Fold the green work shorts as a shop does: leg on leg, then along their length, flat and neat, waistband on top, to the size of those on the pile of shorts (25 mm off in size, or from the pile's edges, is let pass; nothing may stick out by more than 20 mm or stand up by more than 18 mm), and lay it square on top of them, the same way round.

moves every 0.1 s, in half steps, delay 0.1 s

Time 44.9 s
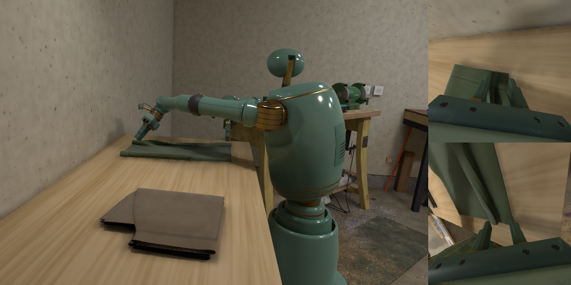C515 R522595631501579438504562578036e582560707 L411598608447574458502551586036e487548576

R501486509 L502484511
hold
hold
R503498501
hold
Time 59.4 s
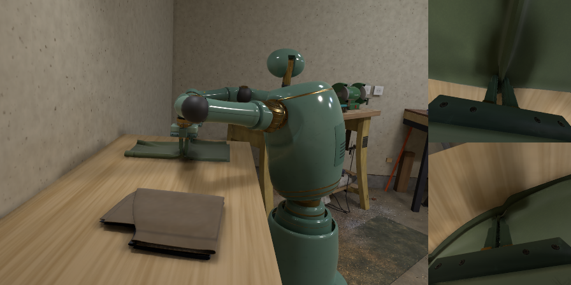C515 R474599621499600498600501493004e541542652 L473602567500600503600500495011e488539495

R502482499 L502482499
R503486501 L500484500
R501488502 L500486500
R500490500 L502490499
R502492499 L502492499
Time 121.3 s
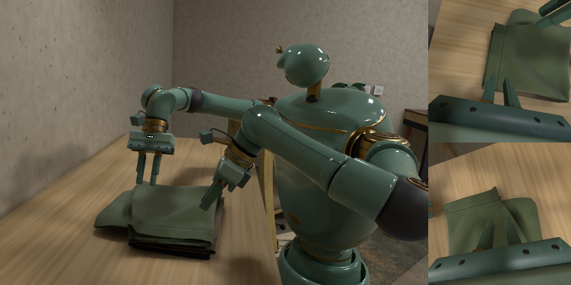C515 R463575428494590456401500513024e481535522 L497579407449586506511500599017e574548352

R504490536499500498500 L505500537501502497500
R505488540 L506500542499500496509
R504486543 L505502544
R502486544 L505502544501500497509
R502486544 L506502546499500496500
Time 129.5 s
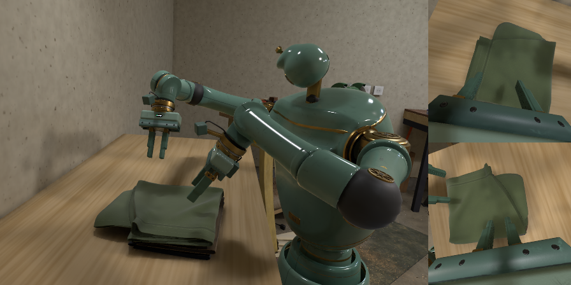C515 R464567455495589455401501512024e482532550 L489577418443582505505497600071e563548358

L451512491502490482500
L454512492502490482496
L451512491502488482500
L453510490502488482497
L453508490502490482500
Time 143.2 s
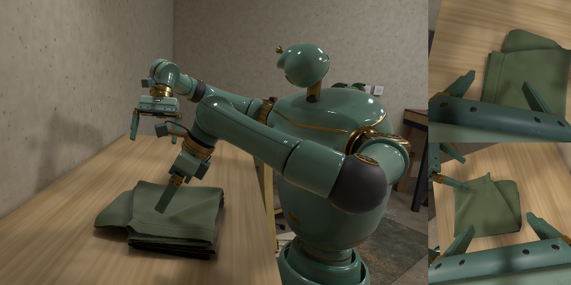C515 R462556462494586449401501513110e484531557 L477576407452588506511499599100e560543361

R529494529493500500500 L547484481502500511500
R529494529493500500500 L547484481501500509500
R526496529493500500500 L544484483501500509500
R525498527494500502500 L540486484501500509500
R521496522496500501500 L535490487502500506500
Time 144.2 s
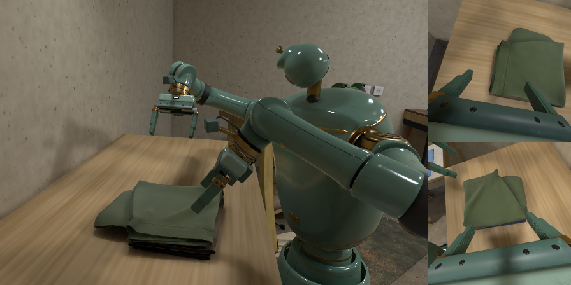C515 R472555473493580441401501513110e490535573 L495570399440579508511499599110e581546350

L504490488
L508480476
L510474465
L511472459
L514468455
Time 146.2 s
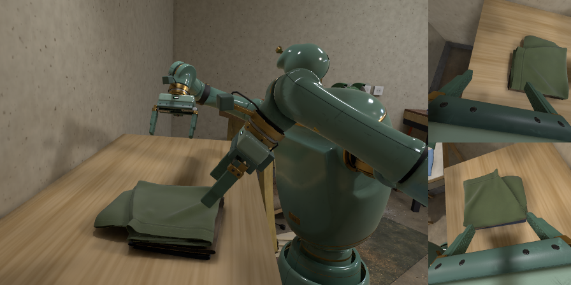C515 R472555473493580441401501513110e490535573 L500556378440580508511499599110e594542347

done
